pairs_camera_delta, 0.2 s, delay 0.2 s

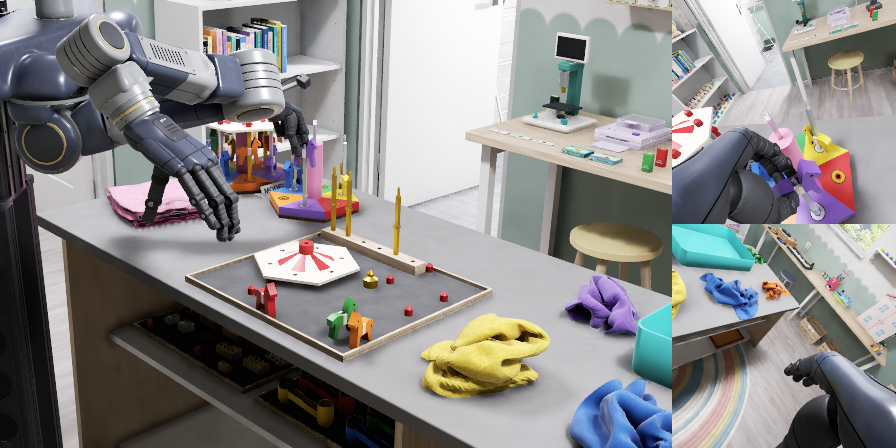R -183 -5 1224, -1 94 35, 93 13 -34, 96, tips 15 -12 123, 21 106 124, 4 106 125, -13 107 122, -28 104 102. L -85 -176 2298, 25 92 29, -27 35 -90, 11, tips 15 -33 124, 24 -59 125, 7 -59 125, -10 -42 56, -22 -42 51. Base. Camera 816, 2 -94 -35

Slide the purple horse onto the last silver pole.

R: position x=+0 y=+0 z=+0 thumb thumb_x=+0 thumb_y=+0 thumb_z=+0 | L: position x=-1 y=+62 z=+23 rotation rx=+0.1 ry=-0.1 rz=+0.0 grip=-11 thumb thumb_x=+2 thumb_y=-15 thumb_z=-5 index index_x=-2 index_y=+9 index_z=-3 middle middle_x=-1 middle_y=+7 middle_z=-3 ring ring_x=-1 ring_y=+0 ring_z=+1 little little_x=+0 little_y=+0 little_z=+0 | base forward=+0 left=+0 turn_left=+0.0
